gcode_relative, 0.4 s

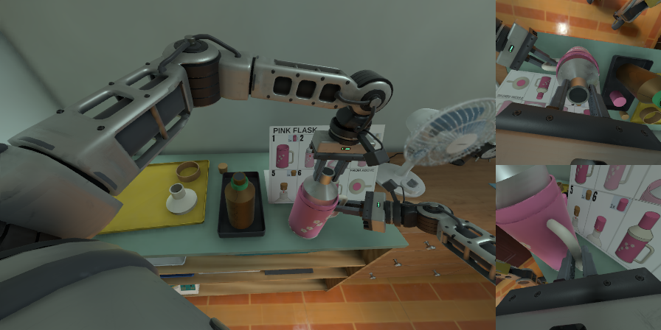R 521 -77 100, 7 88 -47, 100 -8 0, 14. L 467 0 254, 0 0 -100, -42 91 0, 35. Base. Head 28 43. Camera 113 39 566, 65 34 -68, 47 -88 0

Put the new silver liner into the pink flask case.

T1 G91 G1 X0.0 Y0.0 Z0.0 A0.0 B0.0 C0.0 S0.0
T2 G91 G1 X0.8 Y0.2 Z-31.1 A0.0 B0.0 C0.0 S29.4
